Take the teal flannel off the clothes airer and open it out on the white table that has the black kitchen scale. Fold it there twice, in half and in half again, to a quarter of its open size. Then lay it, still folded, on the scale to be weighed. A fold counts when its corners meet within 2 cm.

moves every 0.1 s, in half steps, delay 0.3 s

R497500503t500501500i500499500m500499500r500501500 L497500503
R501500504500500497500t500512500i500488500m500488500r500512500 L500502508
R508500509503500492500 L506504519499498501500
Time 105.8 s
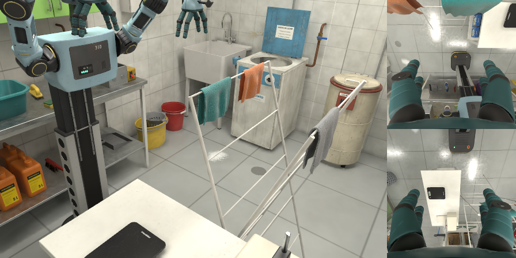C529 R423552503500600500563500578112t519434631i519566631m481566631r481434631e358534518 L499565567500600500437500422112t519566631i519434631m481434631r481566631e457542622

R520500519506502483500t500511500i500489500m500489500r500511500e496508484 L516512537496496504500e524506543
R534502528509504475500t500511499i500490499m500490499r500510499e491510478 L527520562491492508500e538514571
R548502540513504467500t500511500i500489500m500489500r500511500 L538528582490490510500e546522591
R562502546517506460500t500511500i500489500m500489500r500511500 L546532597487490509500e544528598
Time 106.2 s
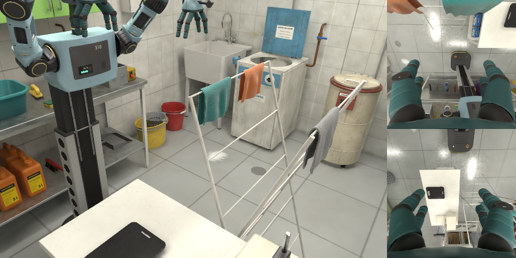C529 R424552504503600501563498578094t519445631i519556632m481556632r481444632e357534518 L500565568499600500438499422112t519566631i519434631m481434631r481566631e458542623

R572500554519506455500t500512500i500489500m500489500r500511500e488516473 L550536604485488511500e542538598
R577498554520506454500t500512500i500489500m500489500r500511500e491518470 L552538610485488514500e536544595
R579496553520506454500t500512500i500489500m500489500r500511500 L552540612485488514500e531546589
R582496550520506454500t500511500i500488500m500488500r500512500 L552540612485488514500e522544580
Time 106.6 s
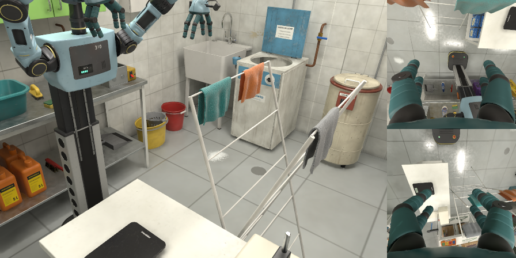C529 R433552510521598508563481575070t519458631i519544631m481544631r481456631e355535515 L507570581495600493442491419112t519566631i519434631m481434631r481566631e464544637

R583496548519508453500t500505500i500489500m500489500r500511500 L552540610487486512500e519546570
R586496549519508453500t500504500i500495500m500495500r500505500 L550536607487488512500e519550559
R590496547517508451500i500498499m500498499r500502499 L547534601488488511500
R594498546517506451500t500507499i500492498m500492498r500508498 L544534595488490511500
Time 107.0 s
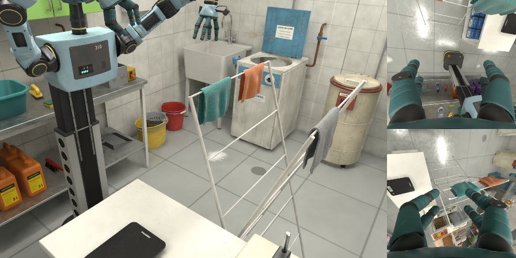C529 R448552519545588516558458570043t519472631i519531632m481531632r481469632e354538511 L516577599488598483449479416112t519566631i519434631m481434631r481566631e469551653

R593498542516506452500t500501499i500498499m500498499r500502499 L537528578491490508500
R588498539515506454500t500505499i500492499m500492499r500508499 L526522558494492505500
R584498534513506455500t500497501i500501501m500501501r500499501 L513512534
R579500533512506454500t500498501e524506505
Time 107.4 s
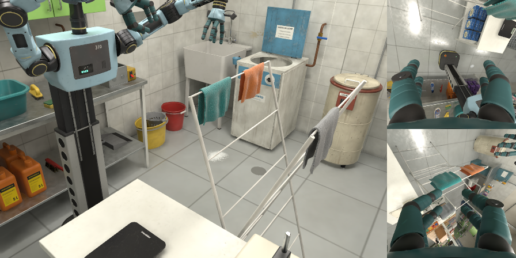C529 R466551528569569522545436562030t519477631i519524630m481524630r481476630e356539509 L525583617482595474458468415112t519566631i519434631m481434631r481566631e472561664

R578500531512504454500e529506508 L496498504500500500500
R578502531512504454500t500499500e535506508 L494498500
R577504530512504454500e542510507
R574506530510504455500
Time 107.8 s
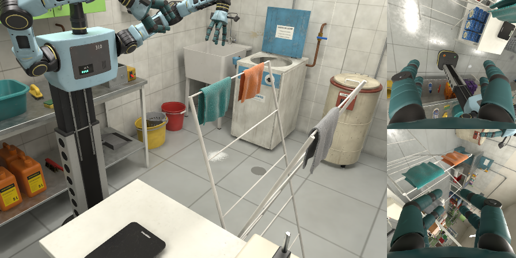C529 R479551533582552524532424556032t519476631i519524631m481524631r481476631e359540509 L527585621481594472460467415112t519566631i519434631m481434631r481566631e472562666

R571508530509504454500
R568510532510502452500
R564512534510502452500
R560516532513504452500e569530518
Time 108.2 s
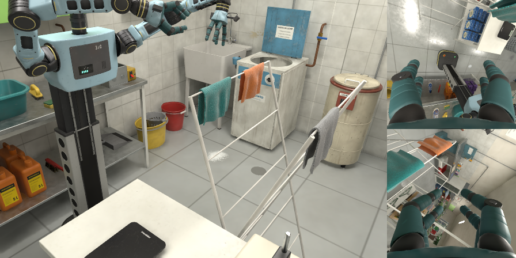C529 R494551538594525524510414550033t519475631i519525631m481525631r481475631e367542512 L527585621481594472460467415112t519566631i519434631m481434631r481566631e473562666

R554518529513506452500
R549522523515506454500
R542526519516508455500
R536530516517508457500
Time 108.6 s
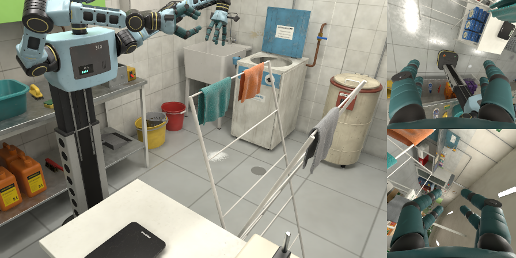C529 R504552544597502524490411545033t519475631i519525631m481525631r481475631e374544515 L527585621481594472460467415112t519566631i519434631m481434631r481566631e472562666

R531538512520512457500e573570517
R525542509521514458500e571574521
R518550505521516461500e567578525
R511554498523518465500e561580525
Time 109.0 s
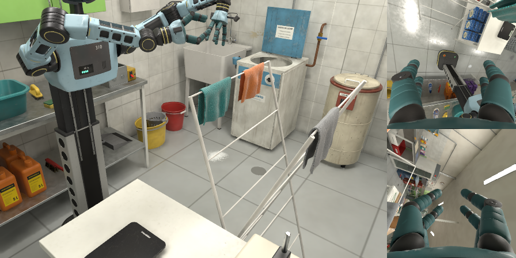C529 R512556547595476519470412537033t519475631i519525631m481525631r481475631e385552516 L527585621481594472460467415112t519566631i519434631m481434631r481566631e472562666

R506562489522522468500
R499570482524524470500e552600520
R495582474525530474500e546612520
R490594468525532477500e540614526
